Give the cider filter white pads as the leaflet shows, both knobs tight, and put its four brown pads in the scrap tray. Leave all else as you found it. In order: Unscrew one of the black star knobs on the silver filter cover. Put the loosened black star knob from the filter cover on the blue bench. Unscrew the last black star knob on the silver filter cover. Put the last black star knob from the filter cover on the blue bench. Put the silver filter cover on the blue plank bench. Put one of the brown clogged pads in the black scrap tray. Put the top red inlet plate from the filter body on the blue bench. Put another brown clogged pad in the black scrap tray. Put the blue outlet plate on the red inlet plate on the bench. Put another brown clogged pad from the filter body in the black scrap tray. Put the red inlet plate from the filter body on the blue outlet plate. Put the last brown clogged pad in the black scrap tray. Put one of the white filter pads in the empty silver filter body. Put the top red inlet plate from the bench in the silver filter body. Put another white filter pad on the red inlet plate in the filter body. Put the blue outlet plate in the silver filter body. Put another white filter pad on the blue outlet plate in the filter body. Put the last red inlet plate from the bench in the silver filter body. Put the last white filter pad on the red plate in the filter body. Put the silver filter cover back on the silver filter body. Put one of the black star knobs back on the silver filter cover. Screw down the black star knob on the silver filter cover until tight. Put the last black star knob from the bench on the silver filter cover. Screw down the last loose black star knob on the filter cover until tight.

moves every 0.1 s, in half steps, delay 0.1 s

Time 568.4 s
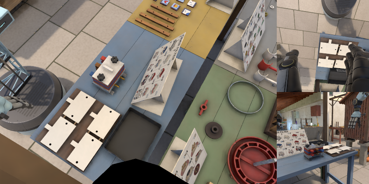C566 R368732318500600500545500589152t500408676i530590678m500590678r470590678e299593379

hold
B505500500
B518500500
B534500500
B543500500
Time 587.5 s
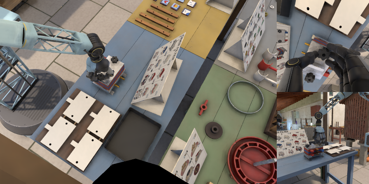C566 R454772396500600500400500506032t500473676i530519676m500529679r470519676e371632358

R498500499500470500500
Rt500509498m500489497
hold
R498500499
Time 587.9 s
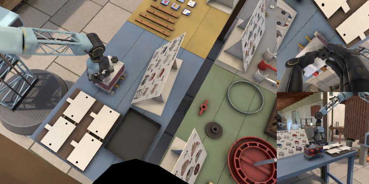C566 R454772396500600500403500476032t500473676i530520676m500529679r470520676e370636354

Rt500506498m500493498
Rt500501500m500499500
R498498499t500499500m500501500
R498492499i500501500r500501500
R498490499500514500500t500499499i500502500m500501500r500502500
R500488500500550500500m500501500
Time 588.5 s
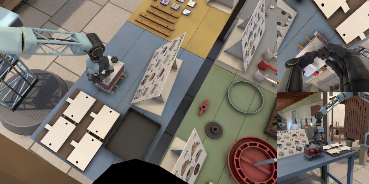C566 R454771396500600500403500477036t500471676i530521676m500530679r470521676e369634354

R500488500500582500500t500496499i500505500m500504499r500505500
R501490498500598500500t500492500i500510501m500507499r500510501
R498496499500600500500t500488500i500513502m500508499r500513502
R499500497500602500500t500492500m500505499
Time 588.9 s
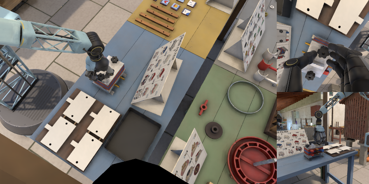C566 R454769396500600500405500532045t500467676i530527677m500535678r470527677e370627362

R500500500500602500500t500496500m500501500
R498498499500602500500i500503500m500498500r500503500e507476543
R498498499499602502500
R498500499499604502500
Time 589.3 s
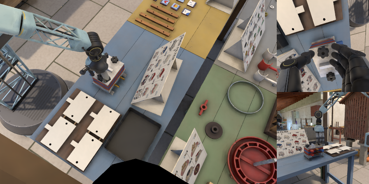C566 R454769396501600500443500582054t500461676i530535678m500538678r470535678e371623370

R500500500500606500500
R497498501500606500500
R498498499500606500500
R499498502500606500500
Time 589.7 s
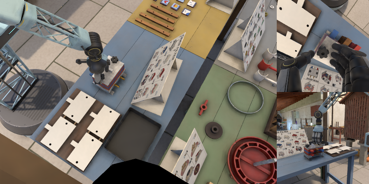C566 R453769395500600500522500597053t500461676i530536678m500537678r470536678e373618382

R499500502500606500500
R499500502500606500500
R500500500499608502500
R499500502499608502500
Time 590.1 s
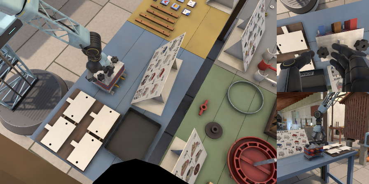C566 R453770396500600500583500556053t500461676i530536678m500537678r470536678e375615393

R499498502500610500500
R499498502498610499500
R500500500498610499500
R501500503500610500500
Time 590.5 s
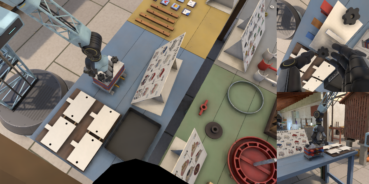C566 R453769396500600500600500491053t500461676i530536678m500537678r470536678e376614401

R499500502500610500500
R500500500500610500500
R501500503500610500500
R502500501499610502500
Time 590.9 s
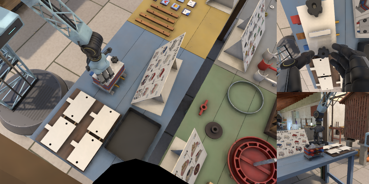C566 R453769396500600500557500418053t500461676i530536678m500537678r470536678e379613415

R500500500499610502500
R500500500498610499500
R500500500498610499500
R501502498500610500500
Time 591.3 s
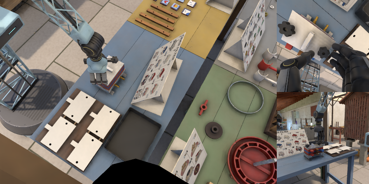C566 R454769397500600500482500402053t500461676i530536678m500537678r470536678e381615426

R503506499500610500500
R501510498500610500500
R500510500499610502500
R501508498499600502500
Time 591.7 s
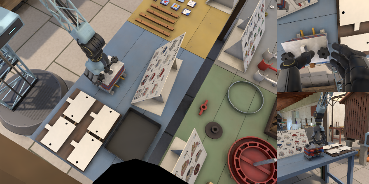C566 R454770396500600501424501435053t500461676i530536678m500537678r470536678e383618434

R500506500498562499500
R500502500
R498500499500502500500
hold
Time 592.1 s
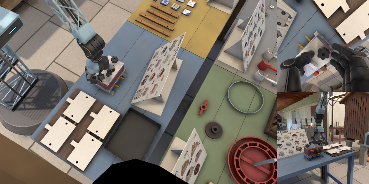C566 R454772396501600500403501477053t500461676i530536678m500537678r470536678e385621441

hold
Rt500503500i500497500m500496500r500497500
Rt500507500i500493500m500493500r500493500
R500502500t500510500i500490500m500490500r500490500
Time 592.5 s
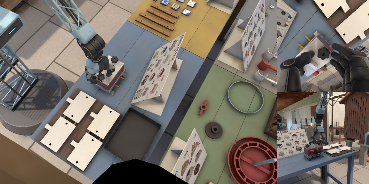C566 R454772396500600501403500477050t500462676i530535678m500535678r470535678e385621441

R500504500t500512500i500490500m500490500r500490500
R500504500500474500500t500503500i500499500m500498500r500499500
R500502500500434500500t500507498i500498499m500496499r500498499
R500500500500404500500t500513495i500496498m500492497r500496498
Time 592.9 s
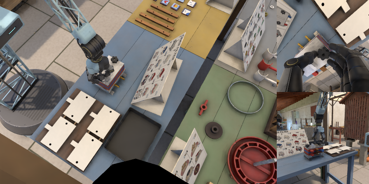C566 R454772396500600500404500471035t500471676i530526678m500529679r470526678e385621440

R498500499500392500500t500517493i500492497m500489496r500492497
R498500499500390500500t500515494
R498498499501390498500t500516495i500493499m500485497r500493499
R499498497501390498500m500484497
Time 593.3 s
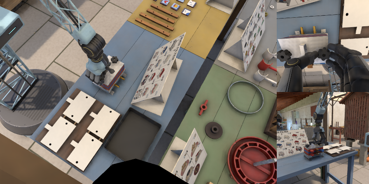C566 R454773397499600500455499411032t500474674i530520675m500530678r470520675e383617428

R499498497503388499500
R499498497502388501500t500516495i500497500m500482496r500497500
R499498497502390501500t500513496i500499500r500499500
R502498496502390501500t500511497m500485497r500500501
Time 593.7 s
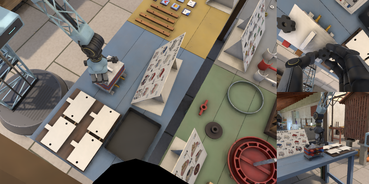C566 R453772397499600500531500405031t500476674i530516675m500530678r470516675e381615417

R502500496502390501500t500509497i500502501m500487497r500502501e488498433
R502500496503390499500t500508498i500503501m500488497r500503501
R501500498503388499500t500506499i500504502m500490498r500503501
R503500499500388500500t500505499r500503501
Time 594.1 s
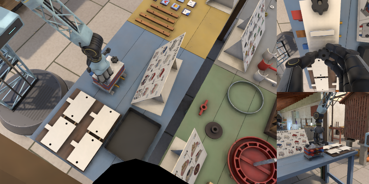C566 R453772396500600500589500454031t500474675i530517676m500529679r470518676e378615405

R503500499500390500500t500505499i500503501m500491498r500503501
R503500499502390501500t500505498
R501502498502390501500t500505498i500502500m500492498
R502502501502388501500t500504498r500501500
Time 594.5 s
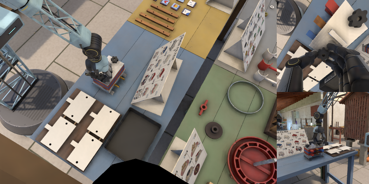C566 R453772395499600500595501530032t500473676i530521677m500528679r470520677e377616394

R502500501500388500500t500505499
R502502501500390500500t500508498i500499500m500491498r500499500
R500500500502392501500t500510497i500498499m500490497
R500500500502392501500t500511497
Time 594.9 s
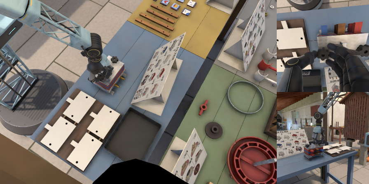C566 R453772395500600499547501588032t500472676i530521677m500527679r470521677e375619383

R502502501502394501500t500510497
R502500501501394498500
R501500503500394500500t500508498
R501500503500396500500i500500501m500490498
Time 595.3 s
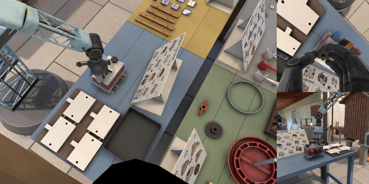C566 R454772395500600500483500599031t500473675i530520676m500528679r470520677e373622375

R501502503500398500500
R501502503502398501500t500507498m500491498
R501502503502398501500i500501500r500501500e492536444
R501502503500398500500t500506498m500492498
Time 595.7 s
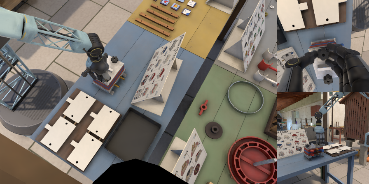C566 R454772395500600500416500555032t500473676i530520677m500528679r470520677e371629362

R499500502500400500500t500505499
R499500502500402500500i500501500r500501500
R499502502502420501500m500491497
R499500502500456500500
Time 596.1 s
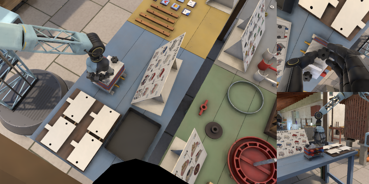C566 R454772396500600500401500488032t500473676i530521677m500528679r470521677e370635354

R499502502500486500500
hold
hold
R500500500m500492498
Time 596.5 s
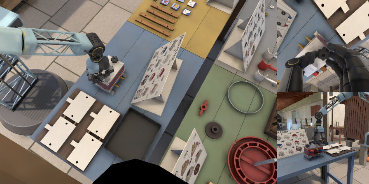C566 R454772396500600500403500476032t500473676i530521677m500528679r470521677e370636353

R500498500t500502499m500497499
R500494500t500499500m500501500
R500490500500506500500i500501500r500501500
R500486500500538500500t500499500i500502500m500501500r500502500
R498488499500574500500t500499500e497472527
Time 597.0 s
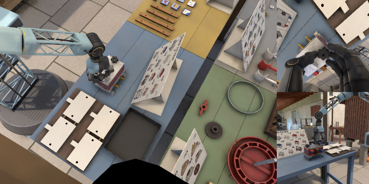C566 R454771396500600500402500480035t500472676i530522677m500530679r470522677e369634354

R500490500500594500500t500497500i500503500m500502500r500503500e500468535
R499494497500598500500t500493499i500508500m500505499r500508500
R501496498500598500500t500489500i500512501m500509499r500512501
R500500500500600500500t500491500i500511501r500511501
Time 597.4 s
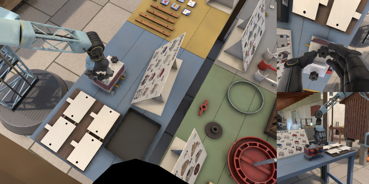C566 R454769396500600500406500535041t500469676i530525677m500533679r470525677e369629360

R498500499500600500500t500495501m500503500
R496500498500602500500t500499500i500504500m500498500
R498498499500604500500i500502500r500502500
R500500500499606502500
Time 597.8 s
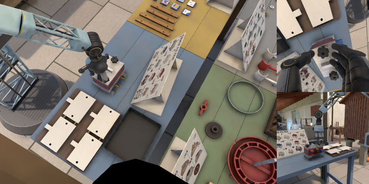C566 R454769395500600500460500592054t500461676i530536678m500538678r470535678e371622372

R500500500499606502500
R498500499500606500500
R497498501498604499500
R497498501500604500500
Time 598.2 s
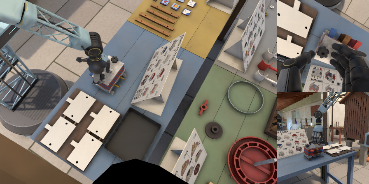C566 R453769395500600500533500594052t500462676i530536678m500537678r470536678e373617383

R499498502500606500500
R498500499500608500500
R499500502500610500500
R501500503500610500500
